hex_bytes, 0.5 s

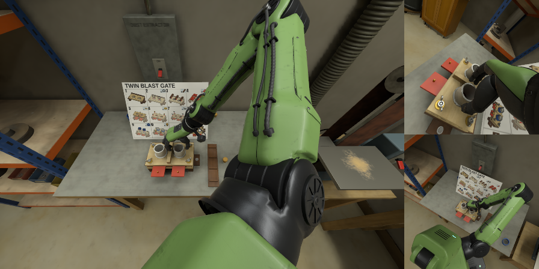R -105 511 331, 0 100 2, -100 0 -1, 59, tips 15 10 124, 23 84 126, 6 84 126, -10 41 66. Base. Head -49 52. Camera 629, 0 78 62, 100 0 0

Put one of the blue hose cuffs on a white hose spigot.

7FA80259F80080080062E800800800800800800800800800800800800800800800800800
